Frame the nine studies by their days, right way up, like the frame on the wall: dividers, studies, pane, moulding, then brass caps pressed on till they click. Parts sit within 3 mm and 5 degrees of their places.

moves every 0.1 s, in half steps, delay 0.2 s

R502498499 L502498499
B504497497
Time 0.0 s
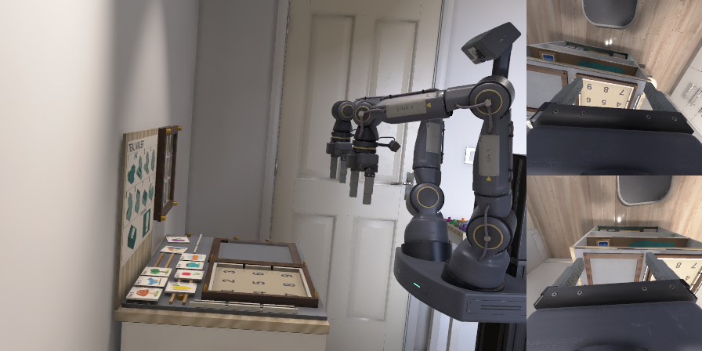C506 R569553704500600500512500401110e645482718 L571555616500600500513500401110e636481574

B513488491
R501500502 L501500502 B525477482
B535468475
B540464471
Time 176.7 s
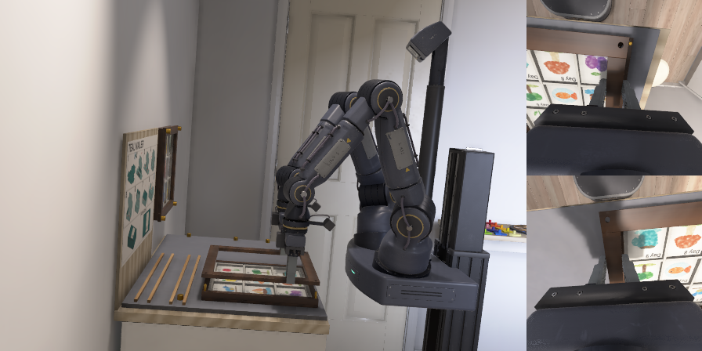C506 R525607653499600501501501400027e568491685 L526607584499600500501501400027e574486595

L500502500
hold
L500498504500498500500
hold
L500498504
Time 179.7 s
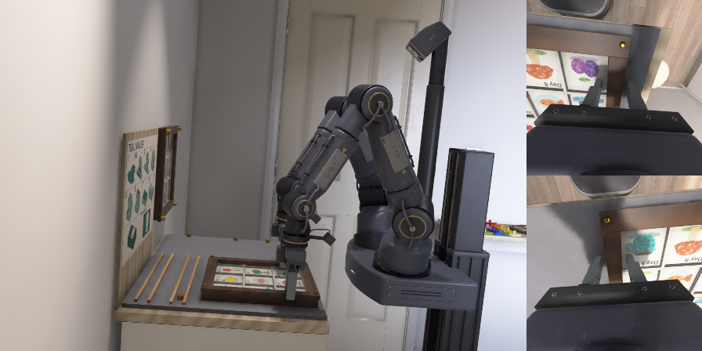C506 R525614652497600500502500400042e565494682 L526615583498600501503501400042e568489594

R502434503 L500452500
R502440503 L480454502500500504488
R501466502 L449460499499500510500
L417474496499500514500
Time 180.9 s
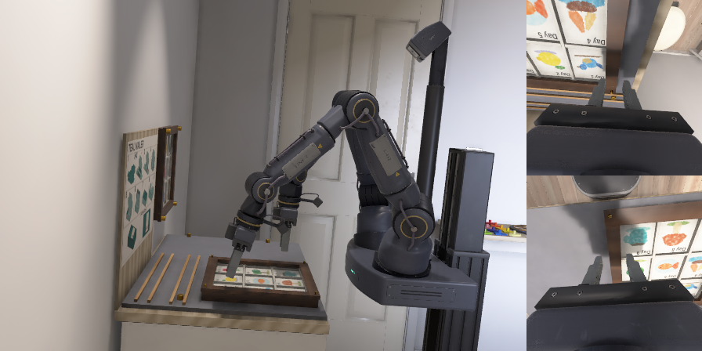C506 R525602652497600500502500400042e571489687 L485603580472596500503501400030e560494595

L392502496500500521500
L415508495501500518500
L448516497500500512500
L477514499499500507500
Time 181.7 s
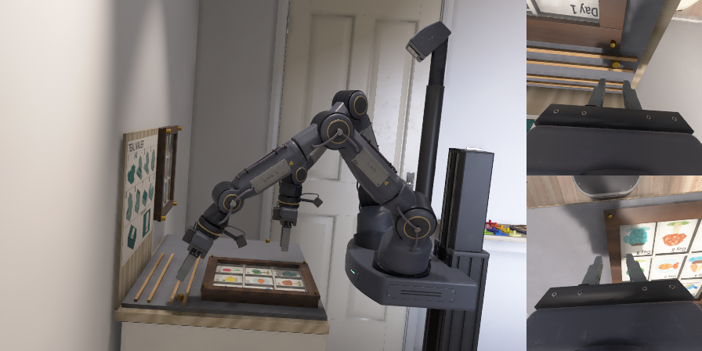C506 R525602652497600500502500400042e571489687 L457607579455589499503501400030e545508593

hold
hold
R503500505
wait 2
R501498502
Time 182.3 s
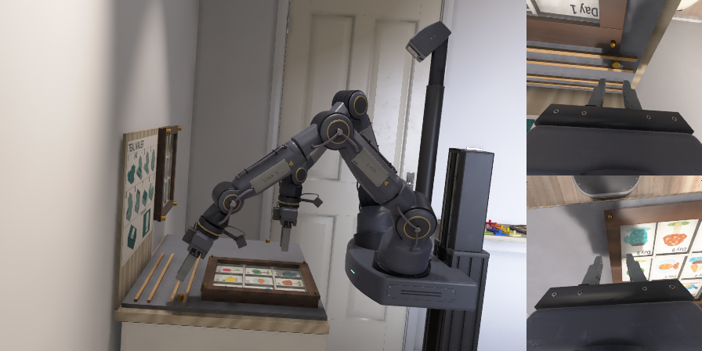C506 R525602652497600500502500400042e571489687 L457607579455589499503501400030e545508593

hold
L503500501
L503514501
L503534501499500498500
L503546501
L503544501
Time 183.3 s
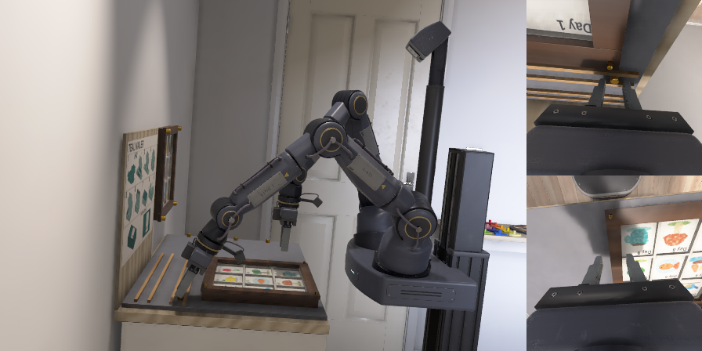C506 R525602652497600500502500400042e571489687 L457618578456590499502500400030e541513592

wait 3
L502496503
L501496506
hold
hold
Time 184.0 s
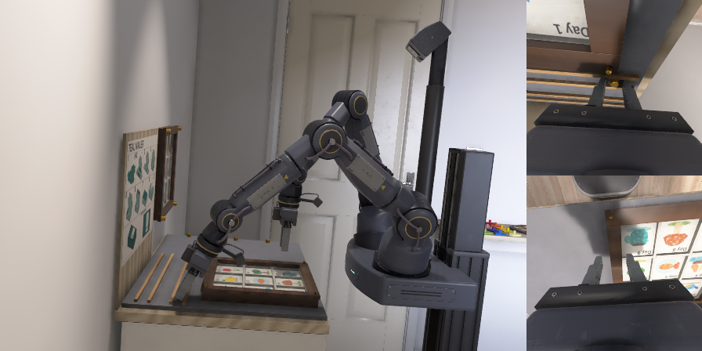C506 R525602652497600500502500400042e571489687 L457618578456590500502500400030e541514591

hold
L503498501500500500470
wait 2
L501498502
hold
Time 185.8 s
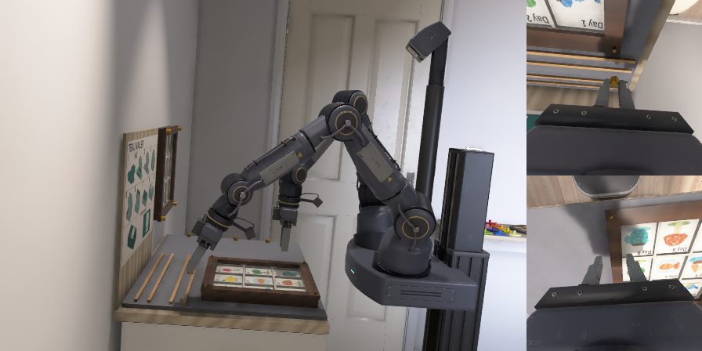C506 R525602652497600500502500400042e571489687 L464601580456590500502500400015e550503595

L524500505e512492500
Le501500502
hold
hold
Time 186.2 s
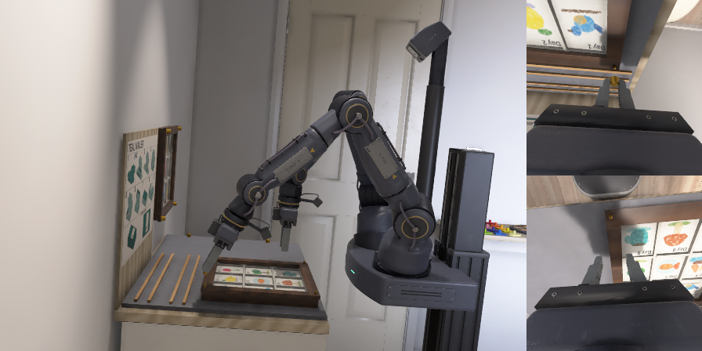C506 R525602652497600500502500400042e571489687 L472601581456590498503499400015e556497594

L501516502501500502500
L502532503
L504530503
L503516501
L501510502
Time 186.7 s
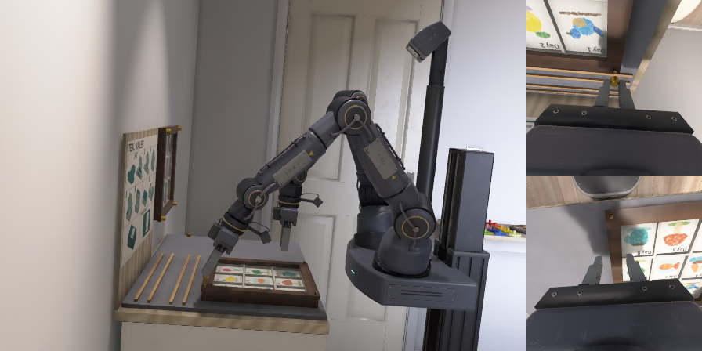C506 R525602652497600500502500400042e571489687 L472605581456590499503500400015e554499593

L501510502
L503506501
L503502501
hold
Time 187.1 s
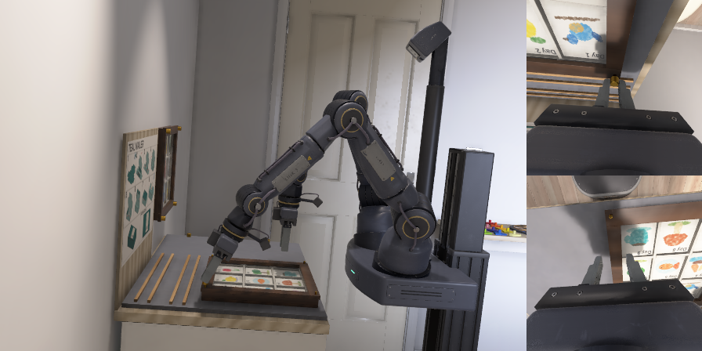C506 R525602652497600500502500400042e571489687 L472609581456590499503500400015e553501593

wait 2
L503500501
L503502501
L503504501
L501504502
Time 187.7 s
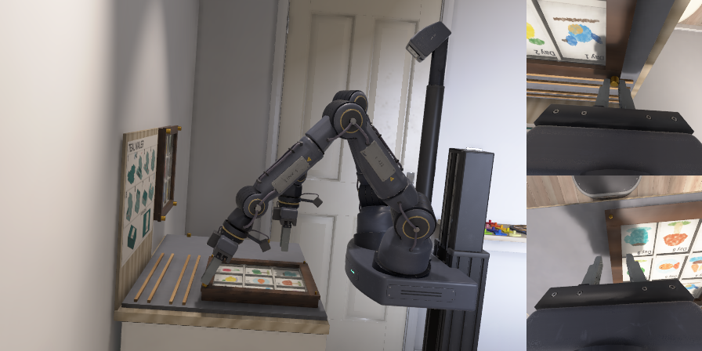C506 R525602652497600500502500400042e571489687 L472609581456590499503500400015e552501593

L501504502
L501506502
L503508501
L503510501
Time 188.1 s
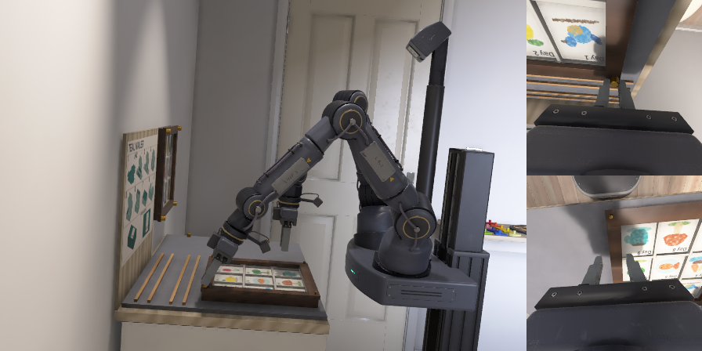C506 R525602652497600500502500400042e571489687 L472610581456590499503500400015e552501592

L503512501
L503514501
L503516501
L503518501
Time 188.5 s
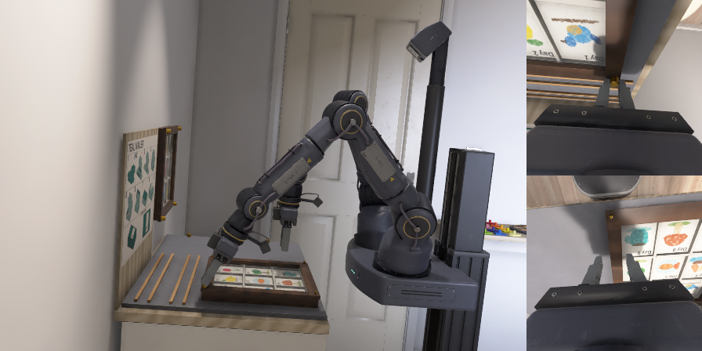C506 R525602653497600500502500400042e571489687 L472610581455589499503500400015e552501592

L503520501501500497500
L503522501
L500500500500500500500
L503500501499500498500
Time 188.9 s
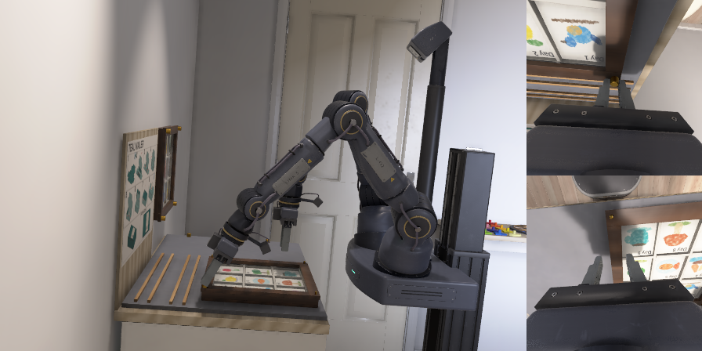C506 R525602653497600500502500400042e571489687 L472610581455589499503500400015e552502591

hold
hold
hold
hold
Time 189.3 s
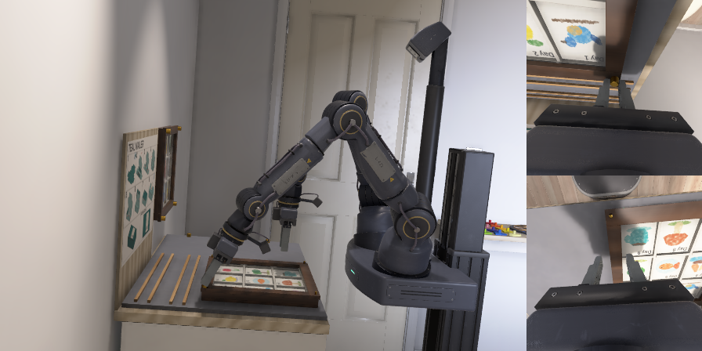C506 R525602652497600500502500400042e571489687 L472610581455589499502500400015e552501592

L503498501
hold
hold
hold
hold
L503496501
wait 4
L503496501500500500513
hold
hold
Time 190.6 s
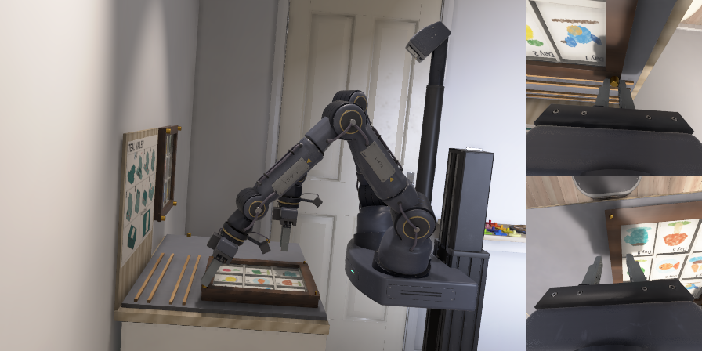C506 R525602652497600500502500400042e571489687 L472610581455589499502500400015e552501592

hold
hold
hold
R501500513500500500488 L501490502
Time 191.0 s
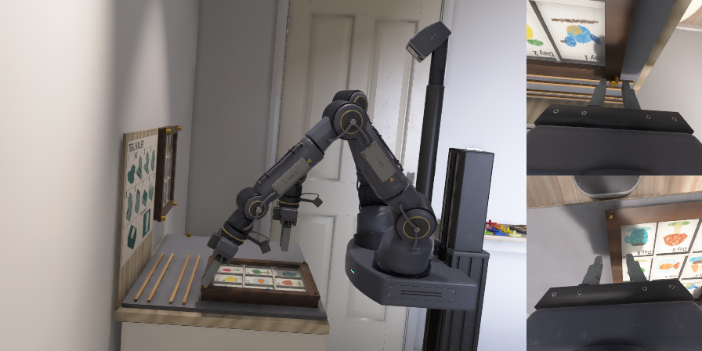C506 R525602652497600500502500400042e571489687 L472610581455589499502500400028e552501592

R500500537 L501474502
R497500568 L502462503
R495500597 L502456503
R492502612 L501464502
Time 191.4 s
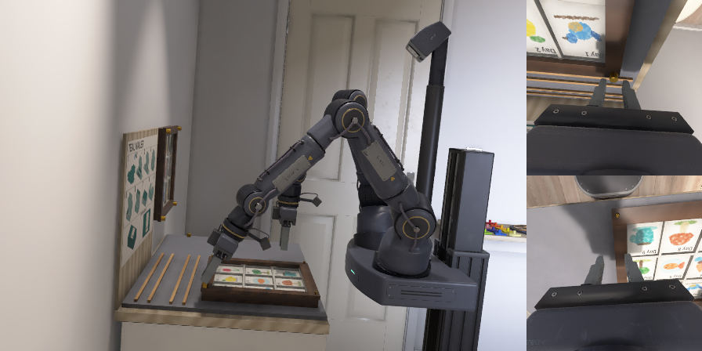C506 R524602659497600500502500400030e571488692 L472605581455589499502500400028e555499592

R491502620
R493502619499500498500
R492502621
R492502617 L503498501
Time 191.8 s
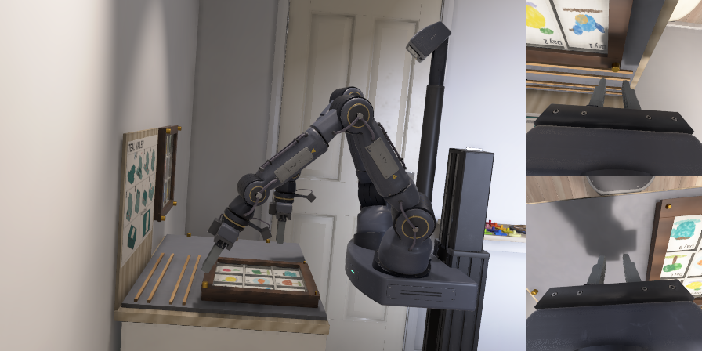C506 R522603683498600500502500400030e571486706 L472601581455590499502500400028e557497593

R492502617
R492502617
R492502617
R492502617
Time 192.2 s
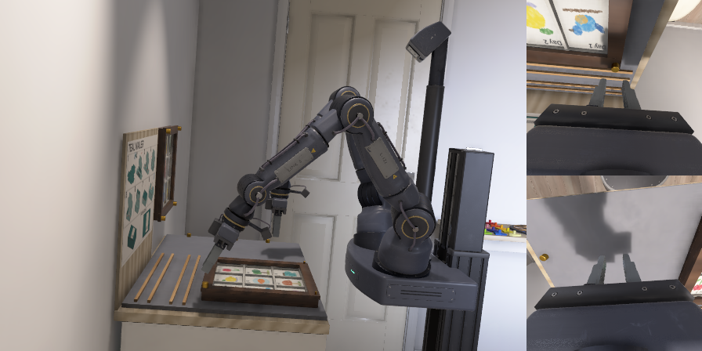C506 R520604707498600499502499400030e571486719 L472601581455589499502500400028e557497593

R493502619
R492502617
R491504615499500498500
R492516596
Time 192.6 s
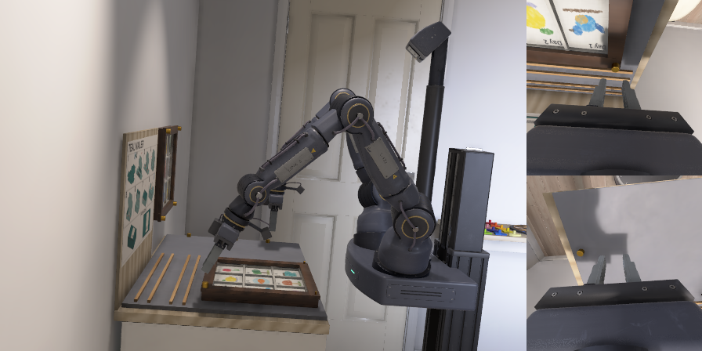C506 R518604729498600499502499400030e572487727 L472601581455589499502500400028e557497593

R497538564
R499550531
R500548509
R501532502
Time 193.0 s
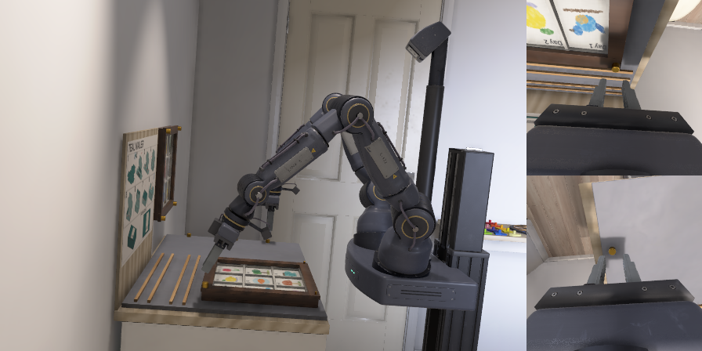C506 R516610746499600499502499400030e568491735 L472601581455589499502500400028e557497593

hold
R502502499
hold
hold
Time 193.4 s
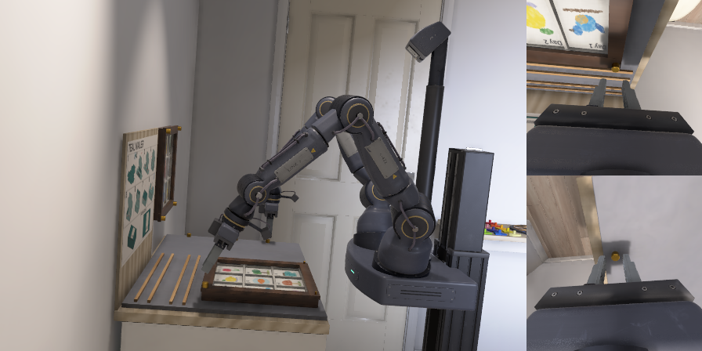C506 R516615747499600499502499400030e563494736 L472601581455589499502500400028e557497593

hold
hold
R502498499 L501500497
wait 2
R502498499
hold
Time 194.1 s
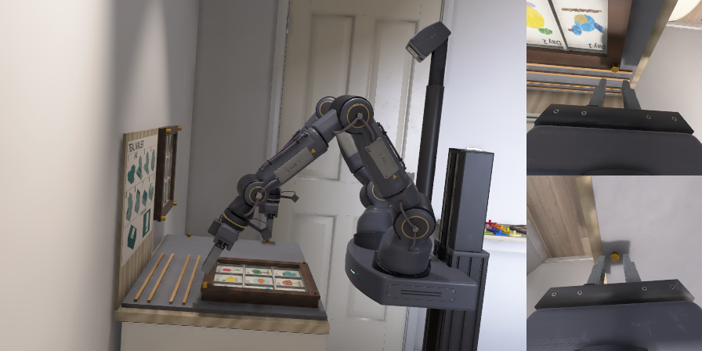C506 R516615747499600499502499400030e563494735 L472601581455589499502500400028e556497593

R502500499
R501510497502500499500
R503520496
R501522497502500499500
R502516499
hold
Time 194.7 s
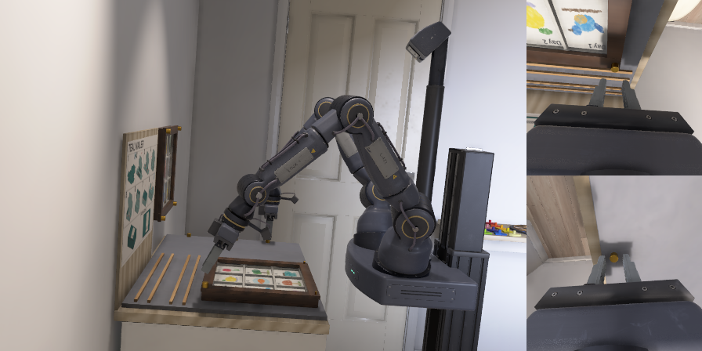C506 R516618746500600500502500400030e560496735 L472601581455590499502500400028e556497593

R503502501
hold
hold
R502498499500500500470
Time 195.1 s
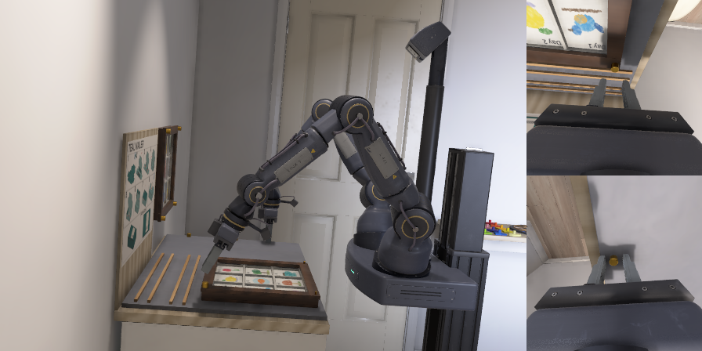C506 R516620746500600500502500400030e559496735 L472601581455589499502500400028e556497593

hold
hold
hold
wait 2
R502496499
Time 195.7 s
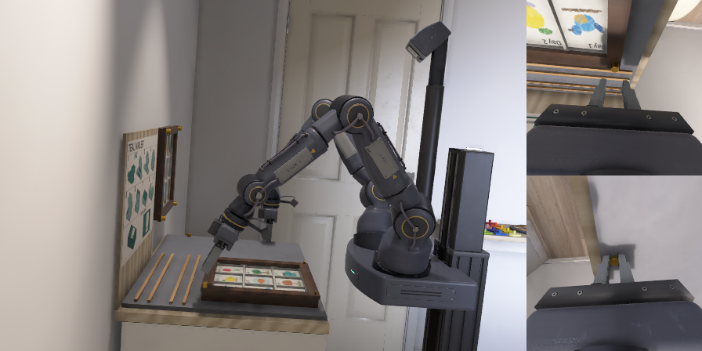C506 R516620746500600500502500400015e559496735 L472601581455589499502500400028e556497593

R502484499
R503468501
R503452501
R503442496
R507438480
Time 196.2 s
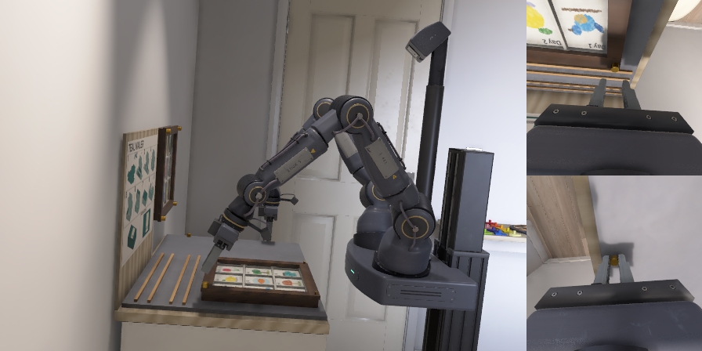C506 R516617746500600500502500400015e561495735 L472601581455590499502500400028e556497593

R512438456
R521460426
R527484402
R531498388e511484455
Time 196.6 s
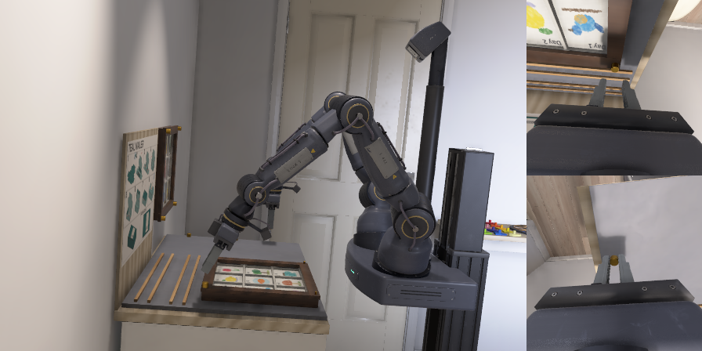C506 R517605742499600500502500400015e571489733 L472601581455590499502500400028e556497593

R532500386500502500500e508486452
R530500387
R530500387
R532498386 L503498501
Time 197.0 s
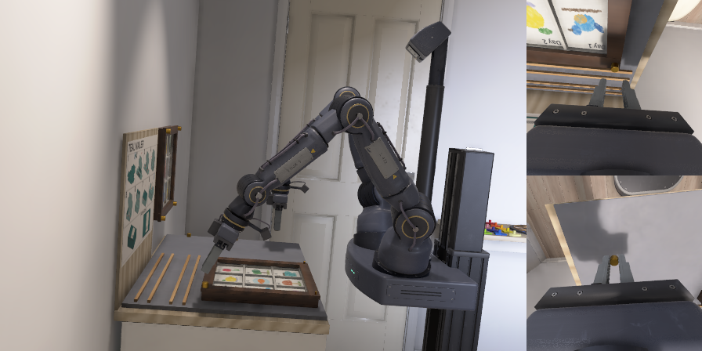C506 R523603720500600501502501400015e575485724 L472601581455590499502500400028e556497593

R532498390
R531500388
R531500388
R532500386
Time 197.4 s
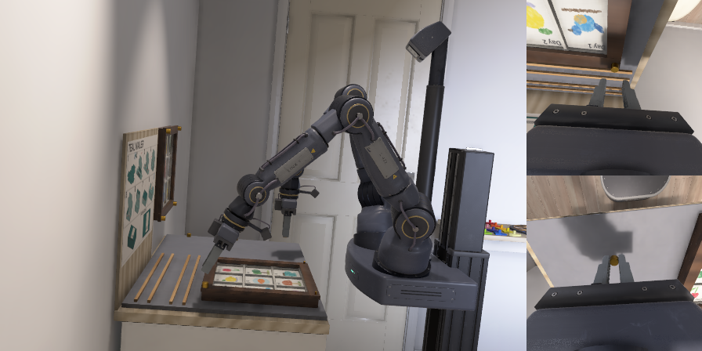C506 R530603694500600501501501400015e576483712 L472601581455590499502500400028e556497593

R532498386
R531498388
R531498391
R526500412
